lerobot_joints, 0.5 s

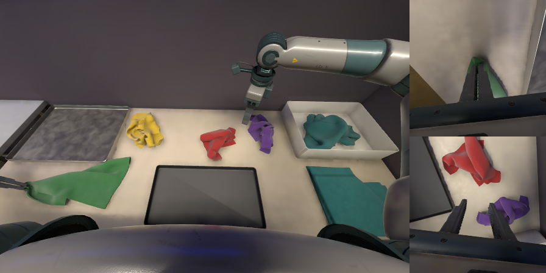R joints 93 39 -94 115 -88 87 -170, 542 -160 228, 0 0 -100, 91 -40 0, 50. L joints 104 90 -147 55 134 -71 34, 282 801 38, 0 -35 -94, 100 -8 3, 4. Torso joints 767. Base. Camera 126 5 680, 57 2 -82, 3 -100 0
{"right_j1.pos": 93.4, "right_j2.pos": 38.6, "right_j3.pos": -93.6, "right_j4.pos": 114.6, "right_j5.pos": -88.2, "right_j6.pos": 87.4, "right_j7.pos": -170.2, "right_grip.pos": 39, "left_j1.pos": 103.8, "left_j2.pos": 90.0, "left_j3.pos": -147.3, "left_j4.pos": 54.8, "left_j5.pos": 133.8, "left_j6.pos": -70.8, "left_j7.pos": 34.1, "left_grip.pos": 3, "t1.pos": 766.7, "forward.pos": 0.0, "left.pos": 0.0, "turn_left.pos": 0.0}

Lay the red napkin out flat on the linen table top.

{"right_j1.pos": 93.4, "right_j2.pos": 38.6, "right_j3.pos": -93.6, "right_j4.pos": 114.6, "right_j5.pos": -88.2, "right_j6.pos": 87.4, "right_j7.pos": -170.2, "right_grip.pos": 39, "left_j1.pos": 103.8, "left_j2.pos": 90.1, "left_j3.pos": -147.2, "left_j4.pos": 54.8, "left_j5.pos": 134.0, "left_j6.pos": -70.7, "left_j7.pos": 33.7, "left_grip.pos": 39, "t1.pos": 766.7, "forward.pos": 0.0, "left.pos": 0.2, "turn_left.pos": 0.0}
